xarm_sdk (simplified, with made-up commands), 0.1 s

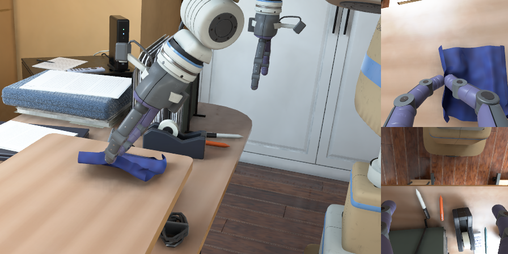R 339 -72 951, 0 0 -100, 0 100 0, 126, tips 0 -74 146, 0 74 147. L 462 455 940, 50 15 -86, 2 -99 -16, 0, tips 0 8 147, 0 -7 148. Camera 192 1032 1222, 25 -90 -35, -95 -29 7
right.set_servo_cartesian([338.6, -71.7, 951.1, -179.9, -0.2, 180.0])
right.set_gripper_position(850)
right.move_thumb(0.0, -74.4, 146.1)
right.move_index(0.0, 73.6, 146.7)
left.set_servo_cartesian([462.0, 454.8, 939.7, -169.2, -29.5, -4.0])
left.set_gripper_position(0)
left.move_thumb(0.0, 7.5, 147.3)
left.move_index(0.0, -6.6, 148.3)

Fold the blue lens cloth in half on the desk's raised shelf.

right.set_servo_cartesian([338.6, -71.7, 951.1, -180.0, -0.1, 180.0])
left.set_servo_cartesian([462.2, 440.1, 946.0, -164.6, -29.3, -6.7])
left.set_gripper_position(1)
left.move_thumb(0.0, 1.6, 144.9)
left.move_index(0.0, 2.3, 144.7)
